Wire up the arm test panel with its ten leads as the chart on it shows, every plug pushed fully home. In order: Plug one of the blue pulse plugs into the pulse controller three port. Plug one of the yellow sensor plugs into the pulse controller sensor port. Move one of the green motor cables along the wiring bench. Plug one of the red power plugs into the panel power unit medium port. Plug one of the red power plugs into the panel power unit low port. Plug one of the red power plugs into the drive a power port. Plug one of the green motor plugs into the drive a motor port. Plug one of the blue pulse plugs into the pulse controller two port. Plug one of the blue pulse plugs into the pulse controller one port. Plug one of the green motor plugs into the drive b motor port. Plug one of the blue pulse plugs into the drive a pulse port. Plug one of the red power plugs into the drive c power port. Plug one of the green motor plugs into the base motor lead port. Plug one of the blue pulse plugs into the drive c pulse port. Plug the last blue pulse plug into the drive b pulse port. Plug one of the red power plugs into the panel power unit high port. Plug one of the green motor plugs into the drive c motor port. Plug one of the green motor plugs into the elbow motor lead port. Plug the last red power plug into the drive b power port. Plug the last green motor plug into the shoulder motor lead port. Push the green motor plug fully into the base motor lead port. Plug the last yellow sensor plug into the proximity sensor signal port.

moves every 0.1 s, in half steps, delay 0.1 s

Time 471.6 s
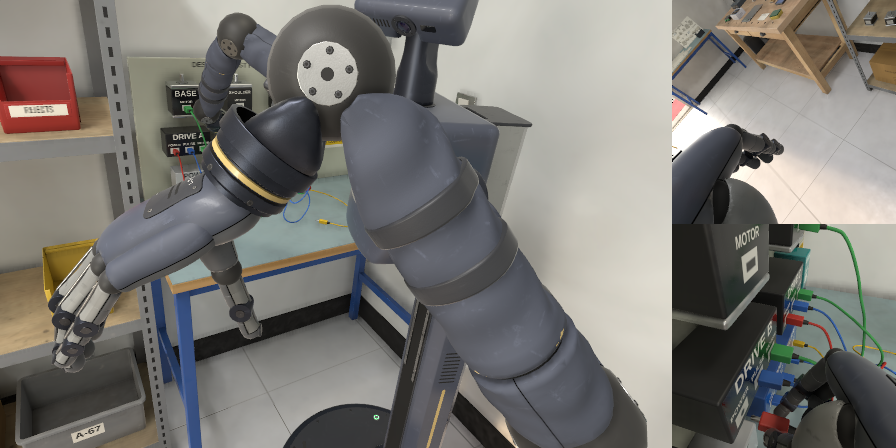C527 R427619597473584547587500550003t516534624i516558626m507545566r490542558l478541553e451527512 L475561318500600500599500517096t515512623i521394624m504394625r487393622l472396602e553571310

hold
hold
hold
hold
hold
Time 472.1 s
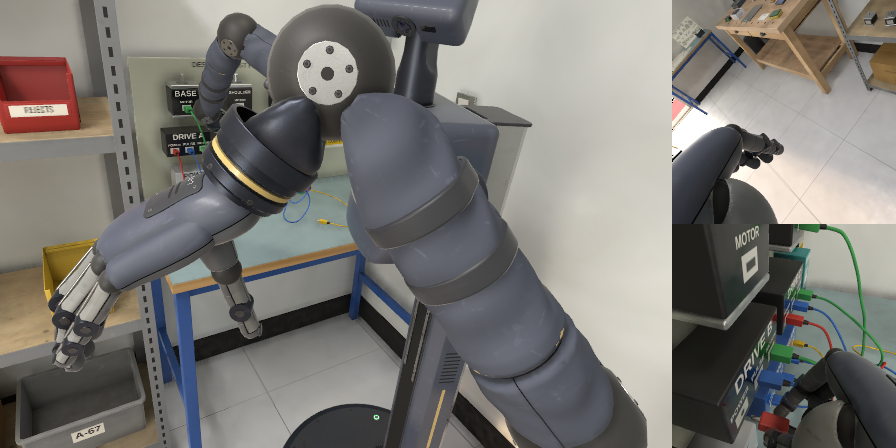C527 R427619597473584547587500550003t516534624i516559626m507545566r490542558l478541553e451527512 L475561318500600500599500517096t515512623i521394624m504394625r487393622l472396602e553571310

hold
hold
hold
hold
hold
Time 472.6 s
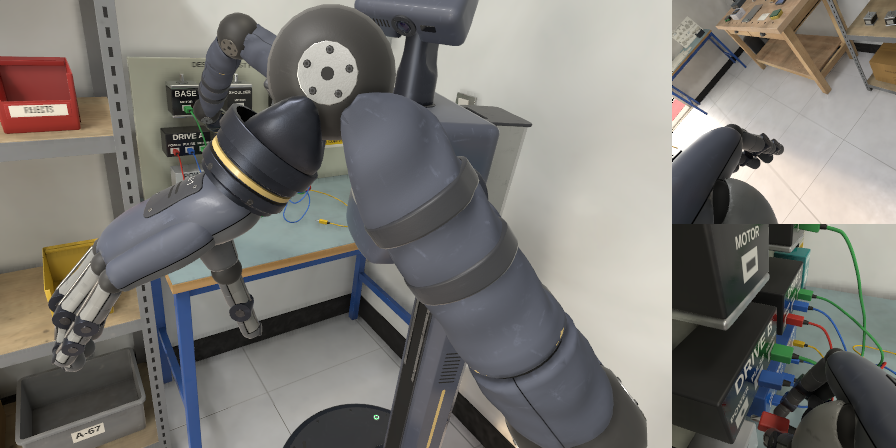C527 R427619597473584547587500550003t516534624i516559626m507545566r490542558l478541553e451527512 L475561318500600500599500517096t515512623i521394624m504394625r487393622l472396602e553571310

hold
hold
hold
hold
hold
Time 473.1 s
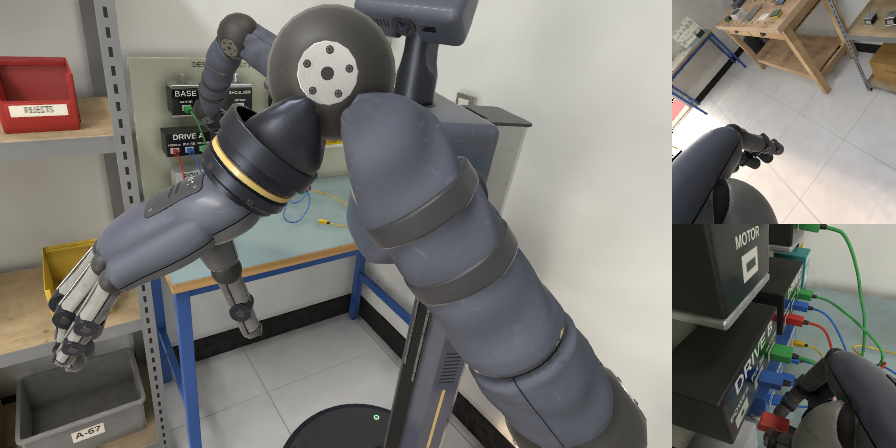C527 R427619597473584547587500550003t516534624i516559626m507545566r490542558l478541553e451527512 L475561318500600500599500517096t515512623i521394624m504394625r487393622l472396602e553571310

hold
hold
hold
hold
hold
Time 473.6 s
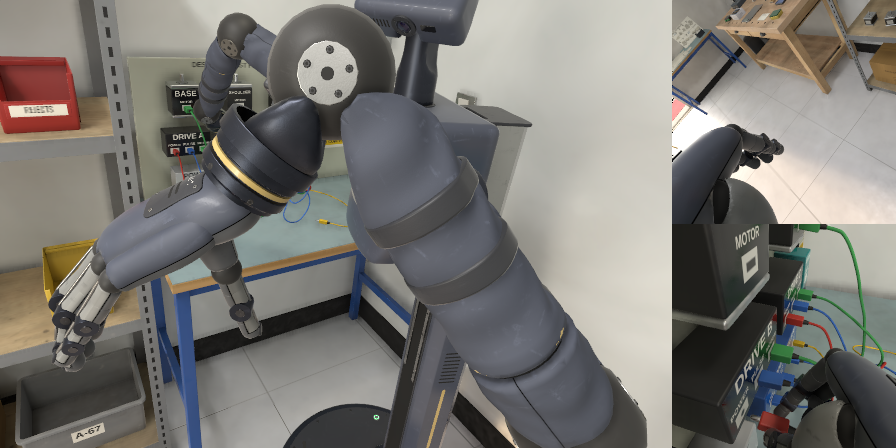C527 R427619597473584547587500550003t516534624i516559626m507545566r490542558l478541553e451527512 L475561318500600500599500517096t515512623i521394624m504394625r487393622l472396602e553571310

hold
hold
hold
hold
hold
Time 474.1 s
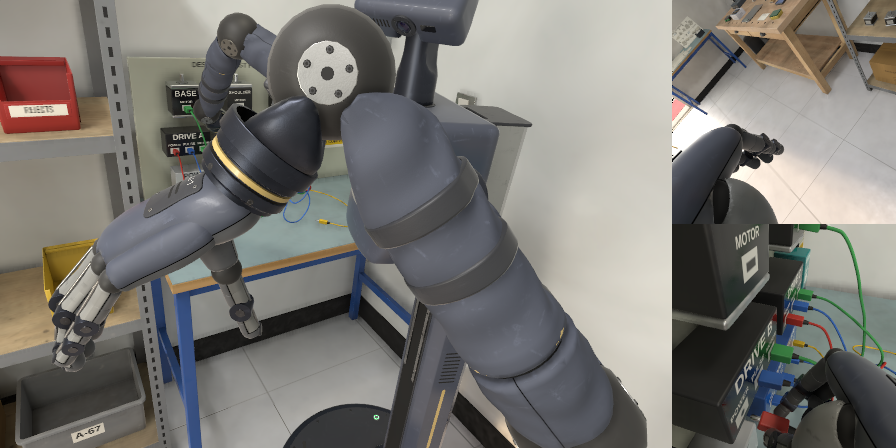C527 R427619597473584547587500550003t516534624i516559626m507545566r490542558l478541553e451527512 L475561318500600500599500517096t515512623i521394624m504394625r487393622l472396602e553571310

hold
hold
hold
hold
hold
hold
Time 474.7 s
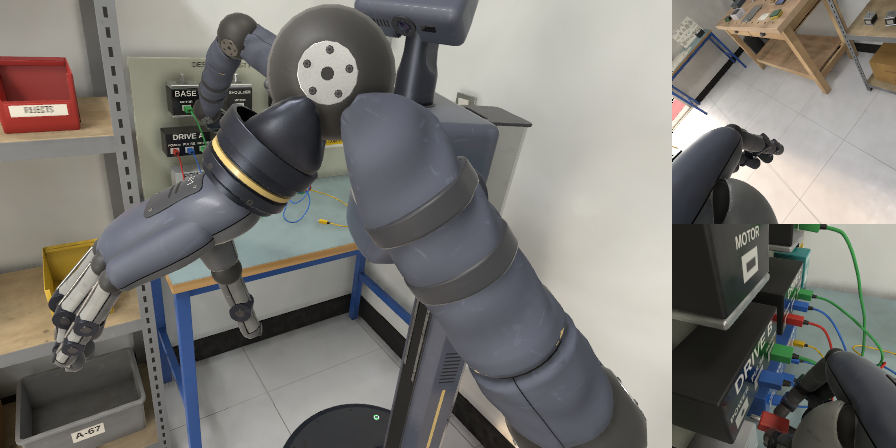C527 R427619597473584547587500550003t516534624i516559626m507545566r490542558l478541553e451527512 L475561318500600500599500517096t515512623i521394624m504394625r487393622l472396602e553571310

hold
hold
hold
hold
hold
hold
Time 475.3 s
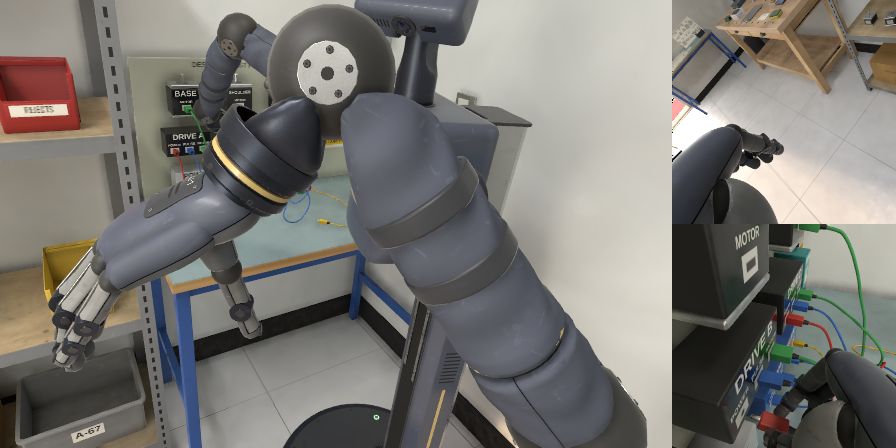C527 R427619597473584547587500550003t516534624i516559626m507545566r490542558l478541553e451527512 L475561318500600500599500517096t515512623i521394624m504394625r487393622l472396602e553571310

hold
hold
hold
hold
hold
hold
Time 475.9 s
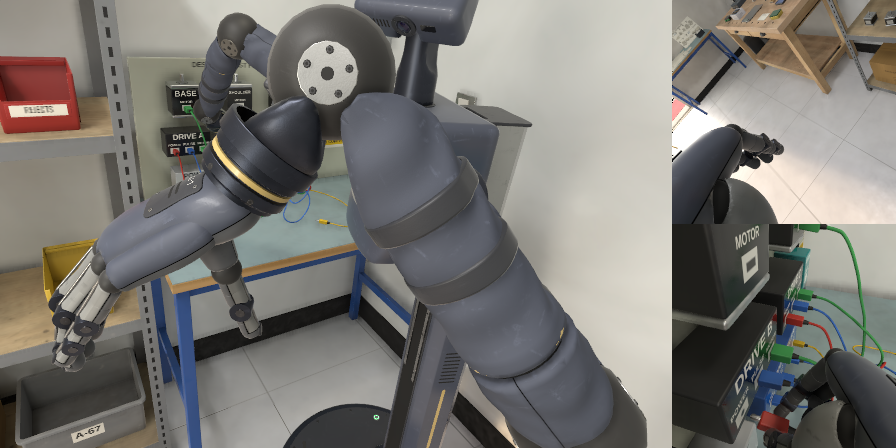C527 R427619597473584547587500550003t516534624i516559626m507545566r490542558l478541553e451527512 L475561318500600500599500517096t515512623i521394624m504394625r487393622l472396602e553571310

hold
hold
hold
hold
hold
hold
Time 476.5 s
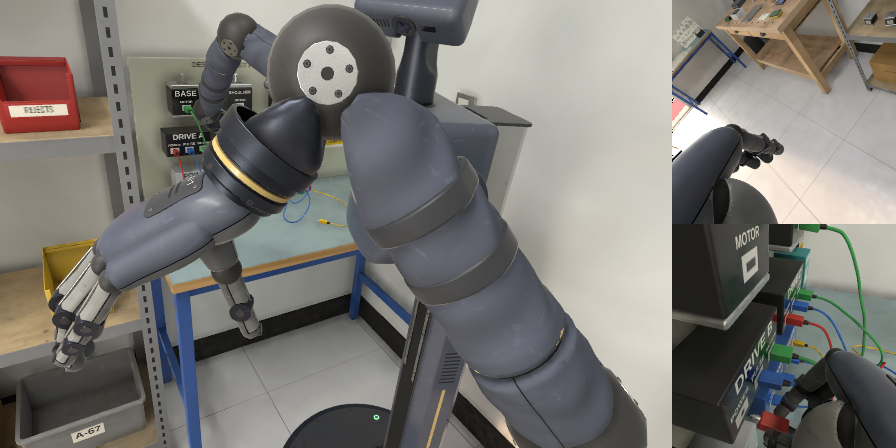C527 R427619597473584547587500550003t516534624i516559626m507545566r490542558l478541553e451527512 L475561318500600500599500517096t515512623i521394624m504394625r487393622l472396602e553571310

hold
hold
hold
hold
hold
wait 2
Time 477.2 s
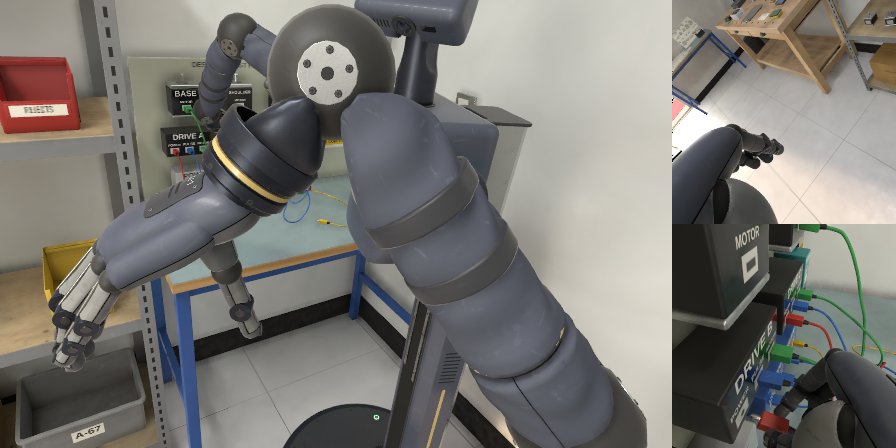C527 R427619597473584547587500550003t516534624i516559626m507545566r490542558l478541553e451527512 L475561318500600500599500517096t515512623i521394624m504394625r487393622l472396602e553571310

hold
hold
hold
hold
hold
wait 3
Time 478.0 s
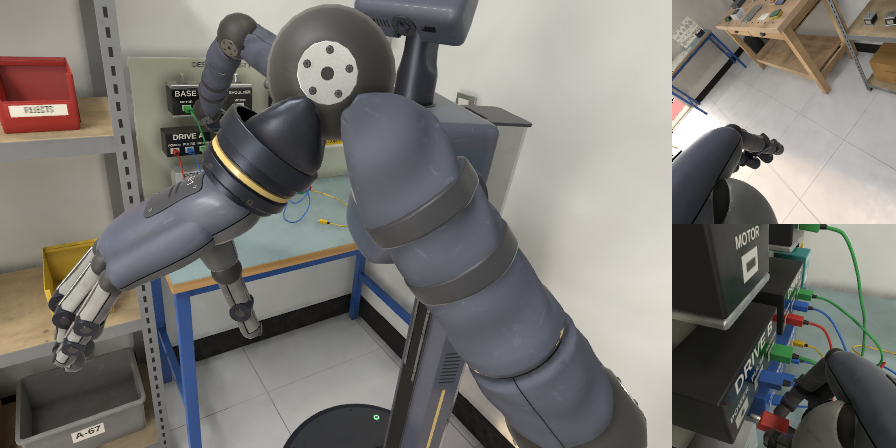C527 R427619597473584547587500550003t516534624i516559626m507545566r490542558l478541553e451527512 L475561318500600500599500517096t515512623i521394624m504394625r487393622l472396602e553571310

hold
hold
hold
hold
hold
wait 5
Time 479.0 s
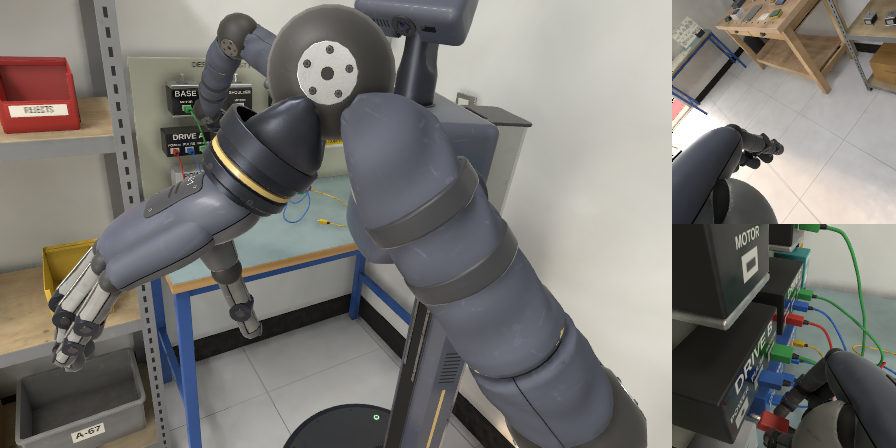C527 R427619597473584547587500550003t516534624i516559626m507545566r490542558l478541553e451527512 L475561318500600500599500517096t515512623i521394624m504394625r487393622l472396602e553571310

hold
hold
hold
hold
hold
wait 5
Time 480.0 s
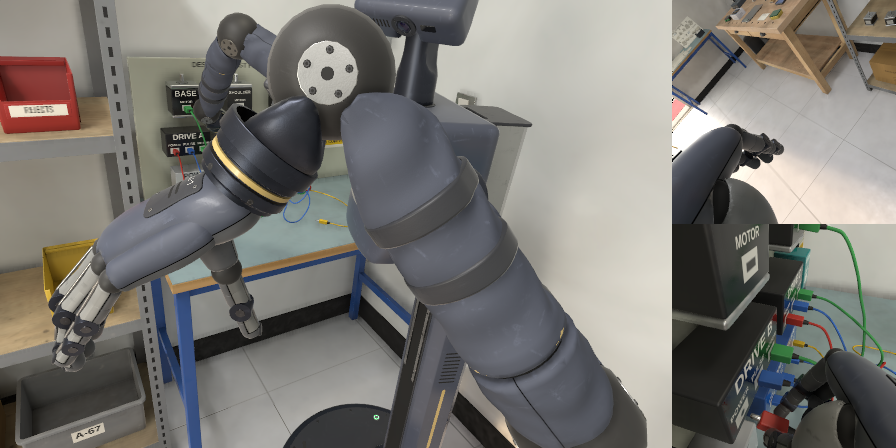C527 R427619597473584547587500550003t516534624i516559626m507545566r490542558l478541553e451527512 L475561318500600500599500517096t515512623i521394624m504394625r487393622l472396602e553571310

hold
hold
hold
hold
hold
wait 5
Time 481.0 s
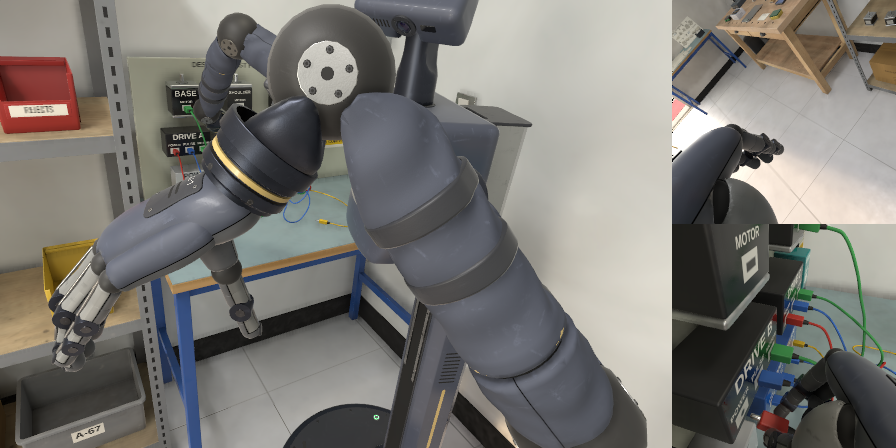C527 R427619597473584547587500550003t516534624i516559626m507545566r490542558l478541553e451527512 L475561318500600500599500517096t515512623i521394624m504394625r487393622l472396602e553571310

hold
hold
hold
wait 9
Rt500506499r500500501
hold
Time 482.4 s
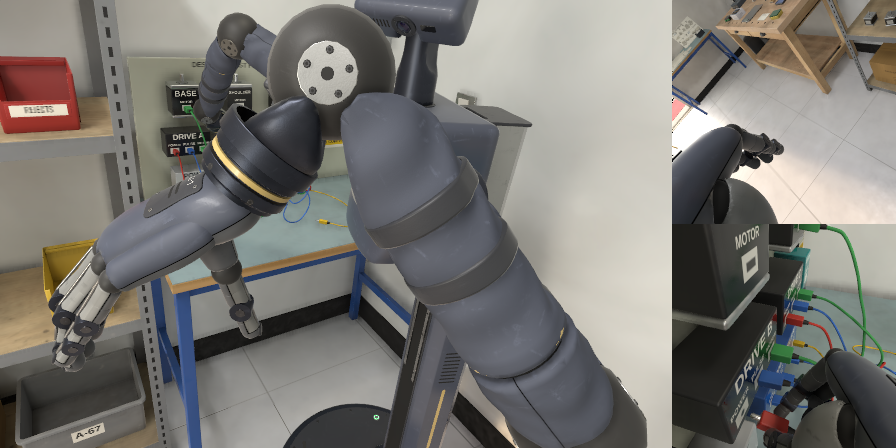C527 R427619597473584547587500550003t516534624i516559626m507545566r490542558l478541553e451527512 L475561318500600500599500517096t515512623i521394624m504394625r487393622l472396602e553571310

R500500500499502498500
R499504502497508497500
R497508505495514495500e496516516
R496510507493516496500e494522516
R494508508493514498500e493520514
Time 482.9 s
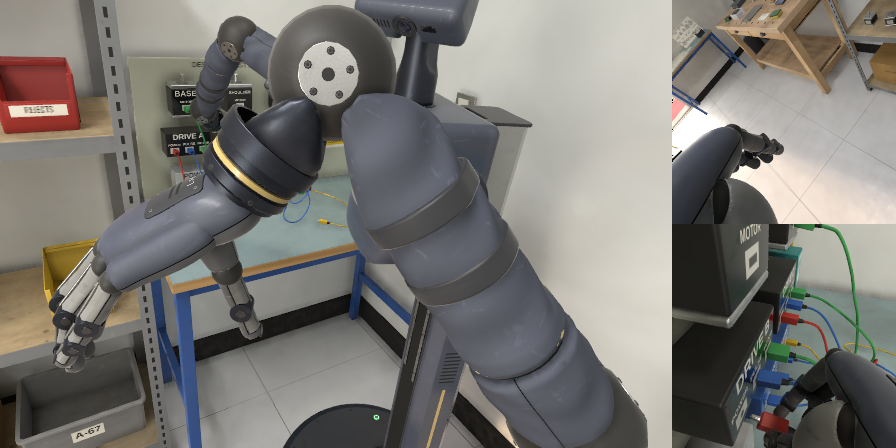C527 R426620598479586546591499542003t515533625i516558626m507545566r490542559l478541553e450530515 L476561318500600500599500517096t515512623i521394624m504394625r487393622l472396602e553571310

R494502510e496512509
R494496510e497510503
R496496509e496510499
R496496507e494510493
R495496505
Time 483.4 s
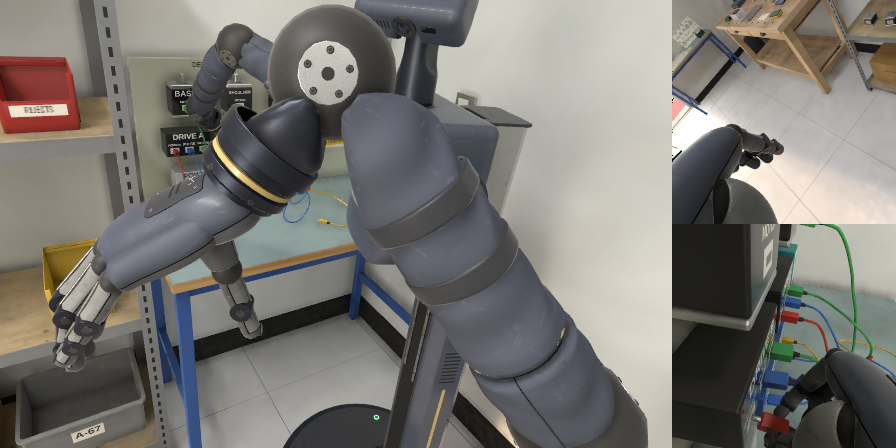C527 R425620600481587546592499539003t514533625i516558626m507545566r490542559l478541553e449533516 L476561318500600500599500517096t515512623i521394624m504394625r487393622l472396602e553570310

R497496505t503508498i501491497
R497496505t504509497i502490496m500500499r499500499e497506495
R498496507t504510497i502488496r499501498l500501499e496508491
R498496507t504511497i502488496m500500498e496508493
R498496507t504513496i502487495r500501498l500501499e497506495
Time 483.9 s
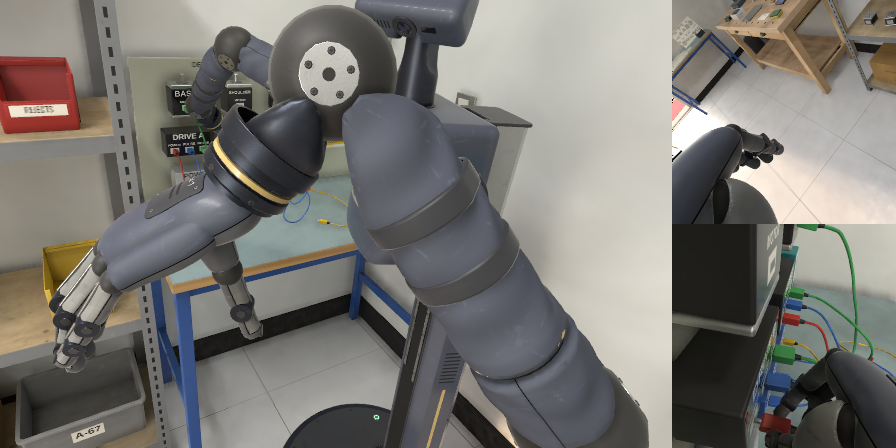C527 R425619601481587545592499539002t514534624i516558626m507545565r490543557l478541552e448534514 L476562317500600500599500517096t515512623i521394624m504394625r487393622l472396602e553571310

Rt505513496i503486495m500500498e498504499
Ri502486495l501500499
hold
hold
hold
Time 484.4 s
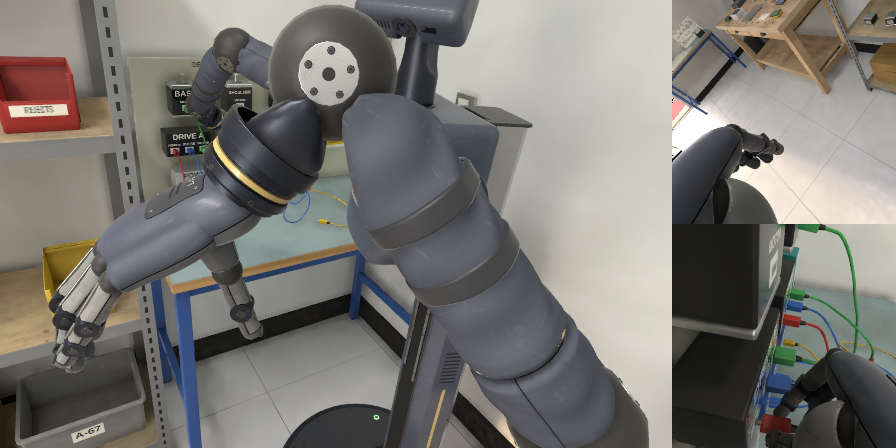C527 R425619601481587546592499539002t514534624i516558626m507545563r490543556l478542551e448534514 L476562318500600500599500517096t515512623i521394624m504394625r487393622l472396602e553571310

hold
hold
hold
R497500503
Rt506513496
Rt507514496
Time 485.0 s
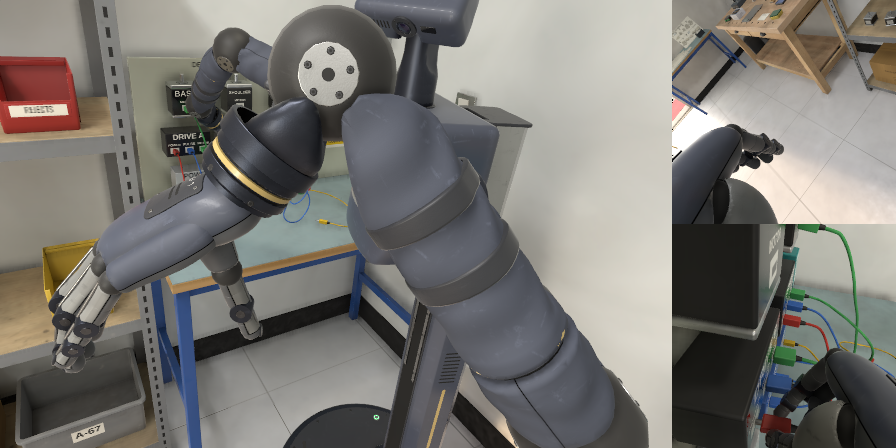C527 R425619601481587546592499539002t514534624i516558626m507545563r490543556l478542551e448534514 L476562318500600500599500517096t515512623i521394624m504394625r487393622l472396602e553571310

R493500506500502500500t508525490i505475489m500500501r500500501l500500501
R490498509500504500500t509538480i508463478
R490498511500504500500t509539479i509462477r500499500e494516502
R489500513i509461476r500500499e493518498
R488502516m500500499l500500499
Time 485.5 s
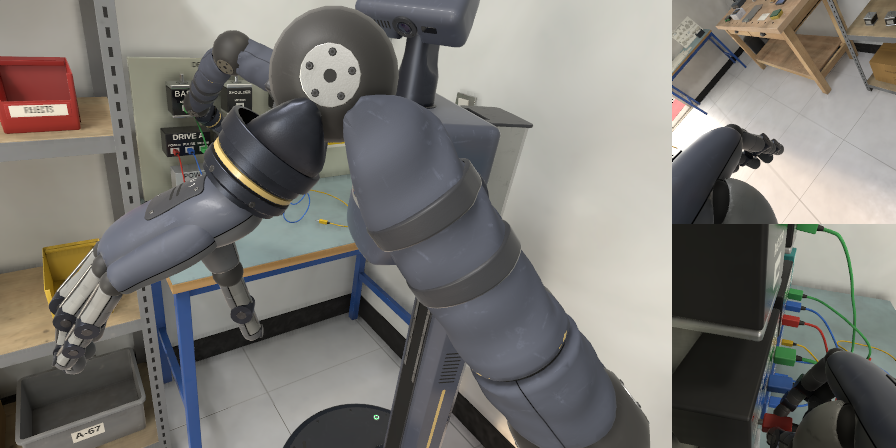C527 R424619601483587546593499537000t514536624i516558626m507545564r490543557l478542552e447537514 L476562317499600500599500517096t515512623i521394624m504394625r487393622l472396602e553571310

R488500518502500501500
R488502516
R489502513
hold
R489500515
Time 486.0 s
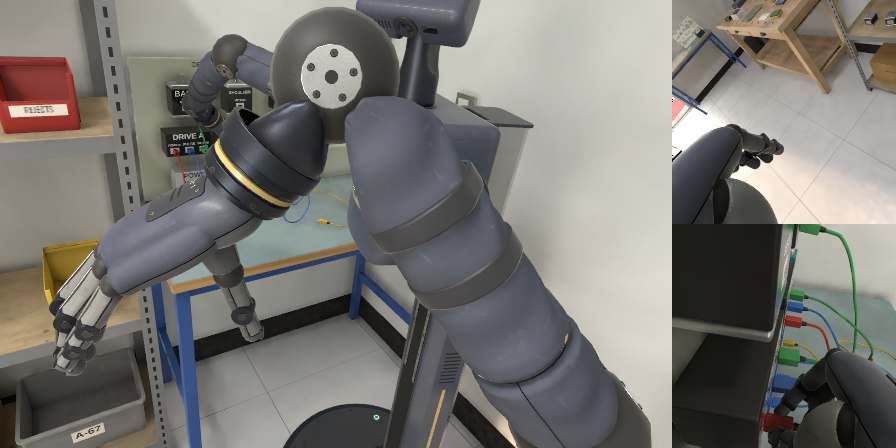C527 R423619602484587546593499536000t513537623i516559626m507545563r490543556l478542551e447538515 L476562317499600500599501517096t515512623i521394624m504394625r487393622l472396602e553571310

Rt512536480
hold
hold
R495502505t509525490i506471487
R502502499t502506498i501493498
R502502499t499499500i500501500
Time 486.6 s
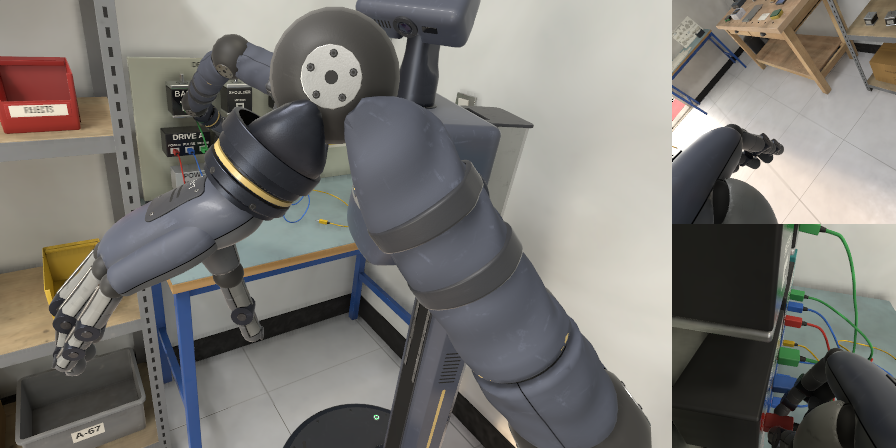C527 R424619602483587546593499536000t514536624i516559626m507545563r490543556l478542551e447537513 L476562317499600500599500517096t515512623i521394624m504394625r487393622l472396602e553571310

R501498498500498500500t499498500i500503500
R513484480500490500500t499498500i499503500
R527468462500482500500t500496499i500504499m500500501r500500501l500500501
R533458450500478500500t501492500i500506499m500499505r500499502l501499504
R531460453500480500500m500499504r500498506l500499503
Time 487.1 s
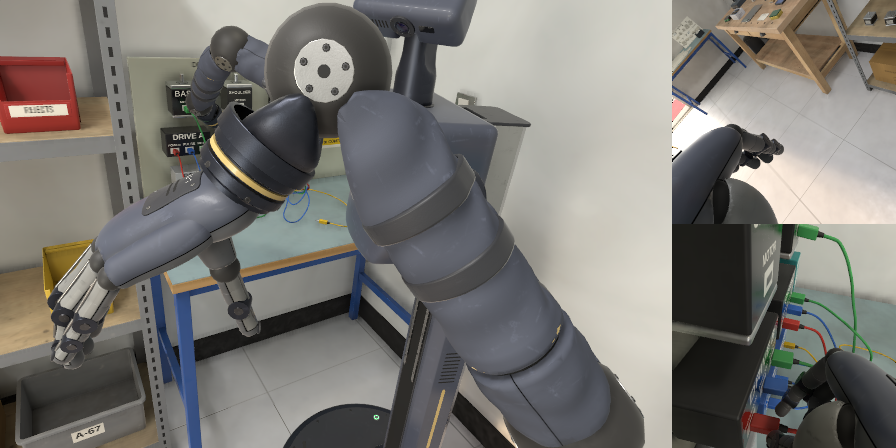C527 R427614597478587544589499545007t513532623i515563625m507545563r490543557l478542551e450528504 L475561318500600500599500517096t515512623i521394624m504394625r487393622l472396602e553570310

R518476473500488500500t501496501m499499507r500499504l501498505
R504494493m499500504r500497504l500500503
Rm500500506r500498503l500501503
Rt501500500i500499500m500499503r500499503l500500502
Rm500500502r500500502
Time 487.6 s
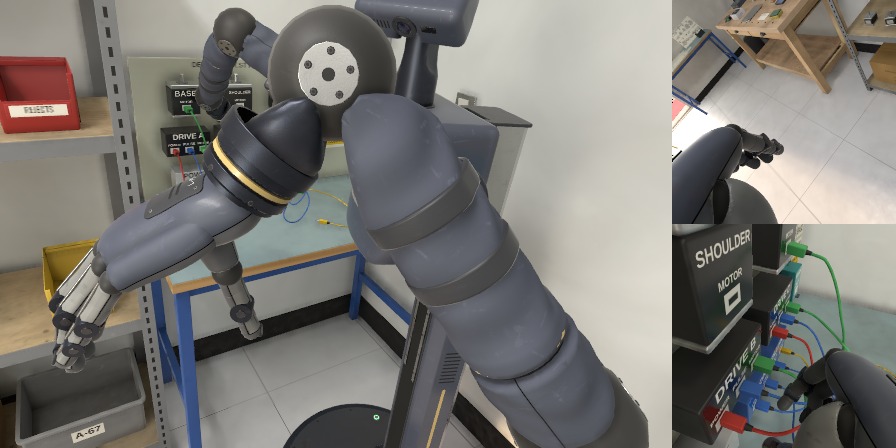C527 R430610592475587543586499552014t514527624i515568625m506543572r490539563l478541557e452524500 L475561318500600500599500517096t515512623i521394624m504394625r487393622l472396602e553571310

Rm500500502
R501496498r500501502l501500501
Rl501500501
hold
R500500500l500499501
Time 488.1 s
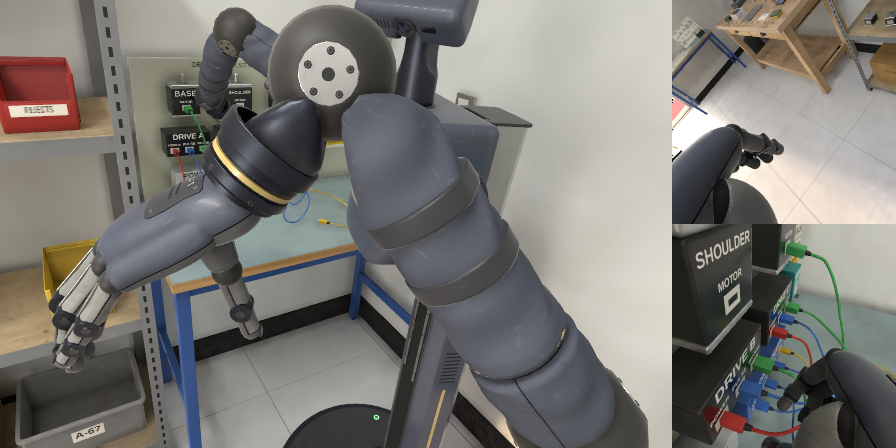C527 R430610591475587543586499552014t515527624i516567625m506543574r490540566l479540559e452524500 L475561318500600500599500517096t515512623i521394624m504394625r487393622l472396602e553571310

hold
hold
B496500505
B486500519
R502498499 B472499537
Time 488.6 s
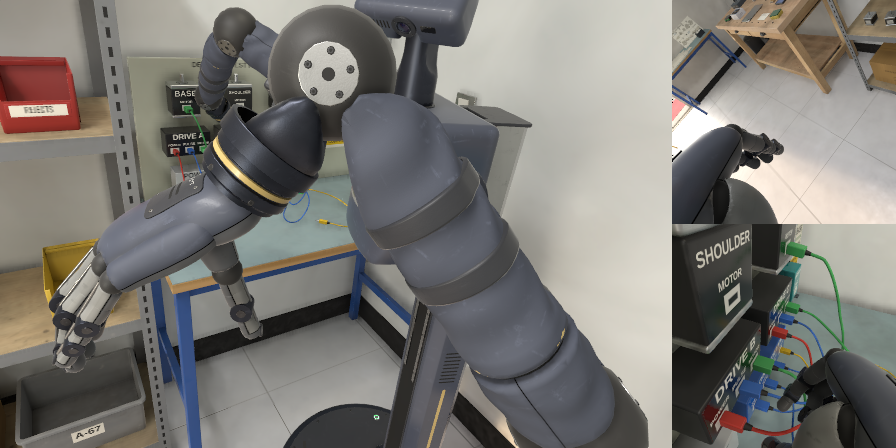C527 R429610590475587542585499553014t515527624i516567625m507543574r490540566l478539560e454524498 L477562317500600500598500518096t515512623i521394624m504394625r487393622l472396602e559570311

R508494498 L514496498 B462498550
L520496497 B459498553
B464499546
B476499531
B490500514
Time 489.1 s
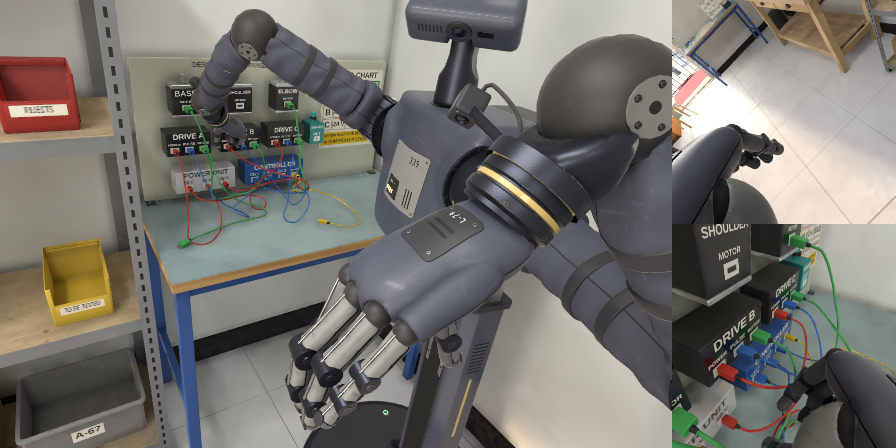C527 R427608572467587538575500566014t515527624i516567625m507543574r490540566l478539560e465524485 L523561311499600500594501535096t515512623i521394624m504394625r487393622l472396602e600571318

R486510504 L480502501
L485504500
hold
hold
R506496500
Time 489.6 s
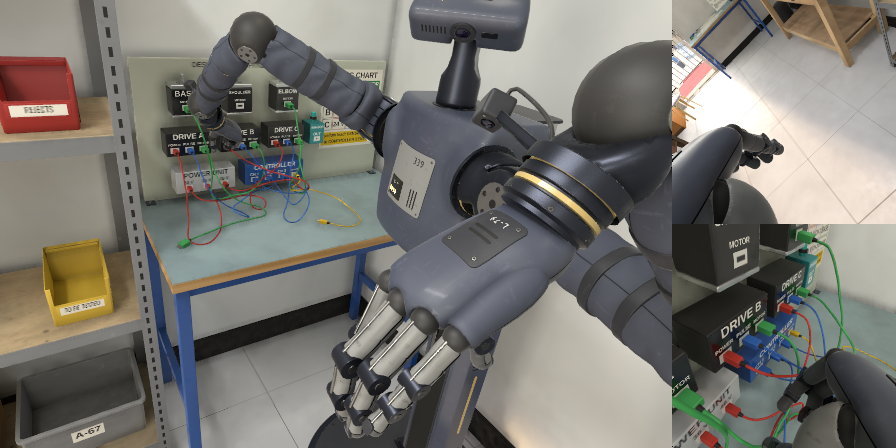C527 R425610571468587537574499567014t515527624i516567625m507543574r490540566l478539560e465524485 L522562311500600500593500536096t515512623i521394624m504394625r487393622l472396602e601571319

hold
hold
R496508493500490500500t500496500i499503500
R500514484502480501500
R500520475503472503500
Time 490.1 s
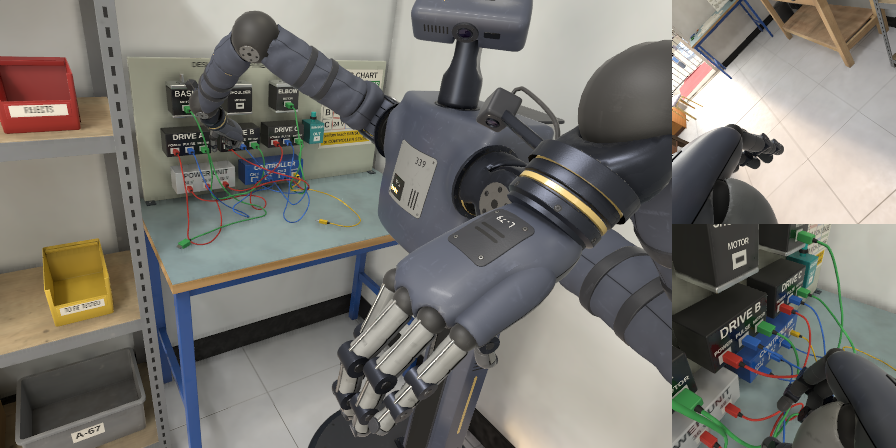C527 R425611570465587536570499571016t515525624i515569625m507543574r490540566l478539560e465524483 L523562311500600500593500536096t515512623i521394624m504394625r487393622l472396602e601571319

R499524471503468503500i500501500
R496528468503466503500
R493530467501464504500e504514468
R494530469501462504500
R496528470501464504500
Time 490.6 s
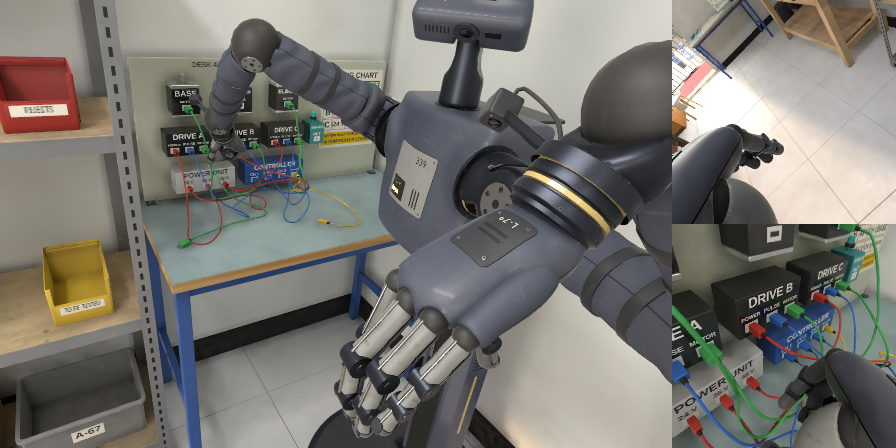C527 R423618561453585524545499589019t515523624i515570625m507543574r490540566l478539560e466528473 L523562311500600500593500536096t515512623i521394624m504394625r487393622l472396602e601571319

R496530468501464504500
R493532467501464504500
R495532466501464504500e498550468
R496530468499464504500e496544478
R494530470499462504500e495538487
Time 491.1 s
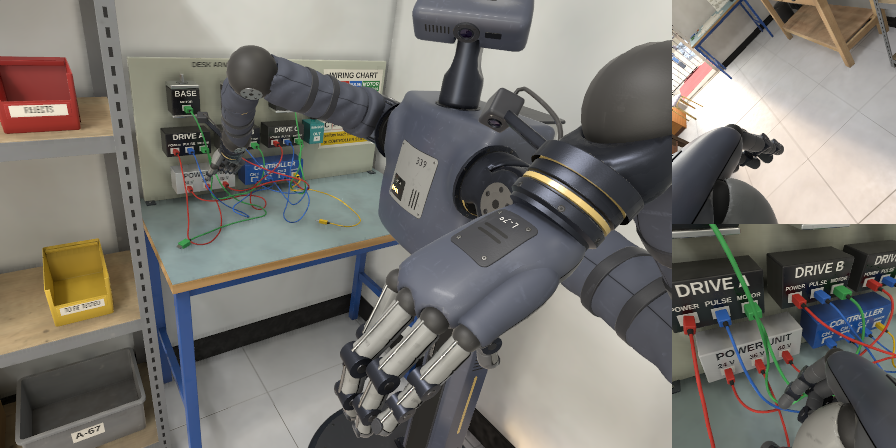C527 R422626551444583508513499599019t515523624i515570625m507543574r490540566l478539560e466541463 L523562311500600500593500536096t515512623i521394624m504394625r487393622l472396602e601571319

R494530470499462504500e491534498
R492530469500464506500e489528507
R492530469500464506500e486522516
R492528471499464504500e484516525
R493526473499464504500e481512532
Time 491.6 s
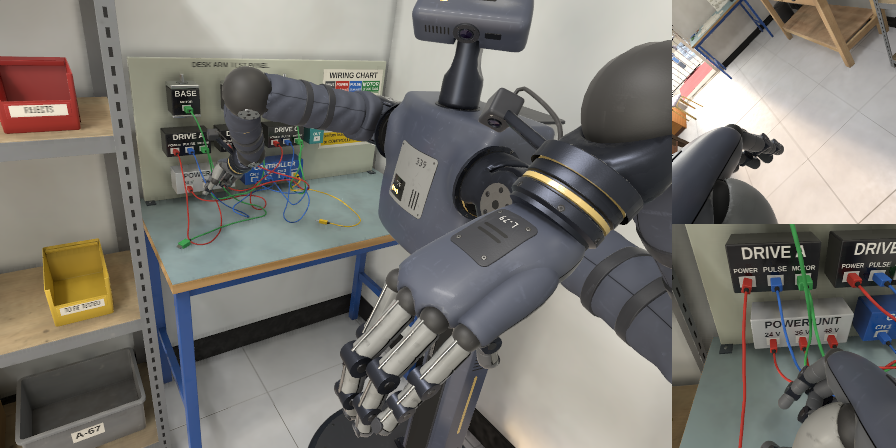C527 R420634542442580487478500598019t515523624i515570625m507543574r490540566l478539560e463548466 L523562311500600500593500536096t515512623i521394624m504394625r487393622l472396602e601571319

R493524473497464505500e481510538
R492526471497462503500e481508538
R492530469497462503500e482524536
R490532470497464505500e485534522
R492534469497464505500e487544522
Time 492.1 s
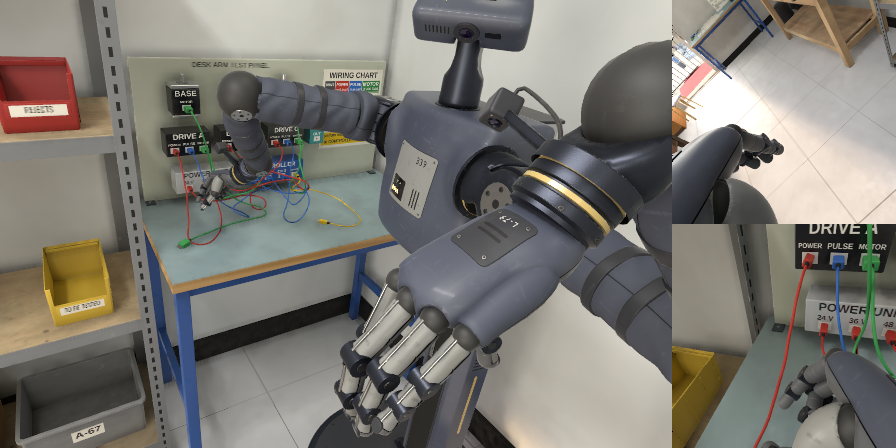C527 R418642533447578466446500584019t515523624i515570625m507543574r490540566l478539560e458553474 L523562311500600500593500536096t515512623i521394624m504394625r487393622l472396602e601571319

R491534467497464503500e489542521
R492540469497464503500e490546523
R491542473497466503500e492552519 Le500502500
R493540479497474503500e498554507
R494532483498480501500e501548504
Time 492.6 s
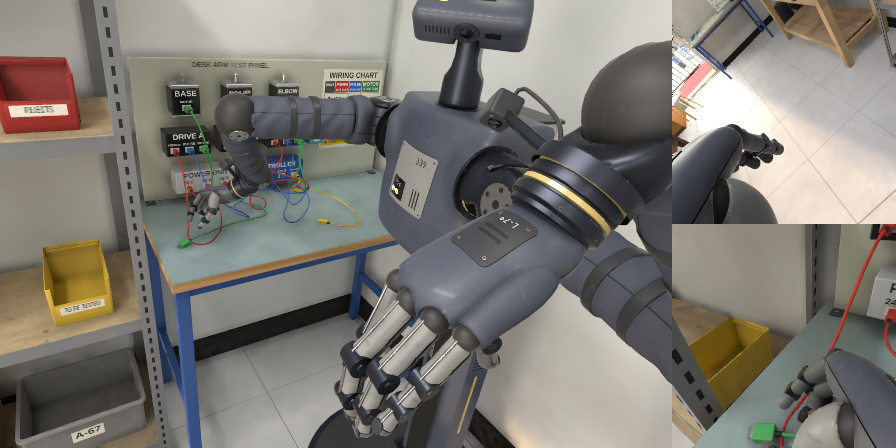C527 R416652524459575449422500563019t515523624i515570625m507543574r490540566l478539560e456566479 L523561311499600500593500536096t515512623i521394624m504394625r487393622l472396602e601571319

R499518490
hold
hold
R500500500
hold
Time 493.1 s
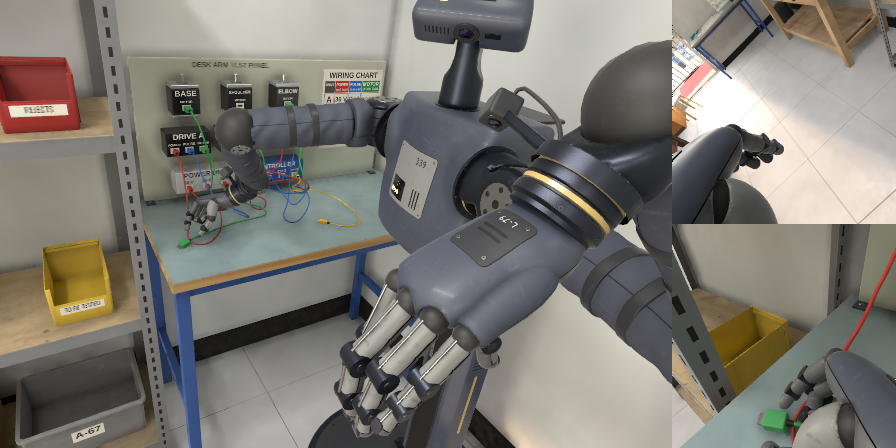C527 R416655523462575446418500558019t515523624i515570625m507543574r490540566l478539560e456569478 L523562311500600500593500536096t515512623i521394624m504394625r487393622l472396602e601571319

hold
R498502501
hold
R499500502
hold
hold
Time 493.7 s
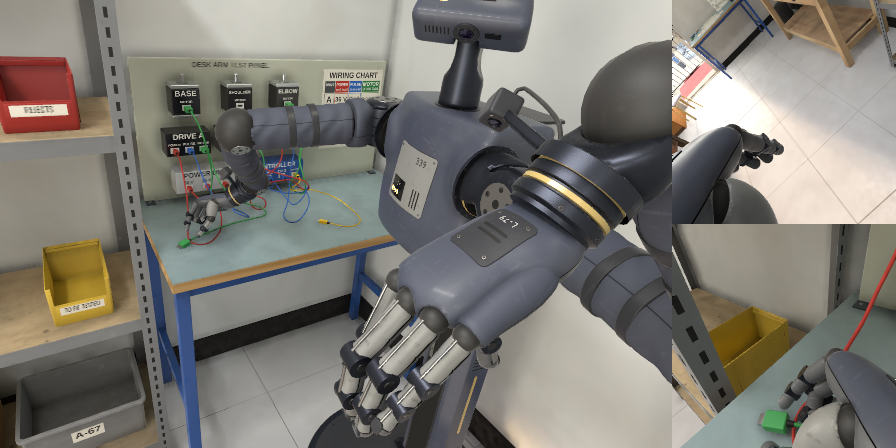C527 R415655523462575446418500558019t515523624i515570625m507543574r490540566l478539560e456570479 L523562311500600500593500536096t515512623i521394624m504394625r487393622l472396602e601571319

hold
R489514499501498502500
R477528500501496504500
R476538502501496504500
R481538505503498503500
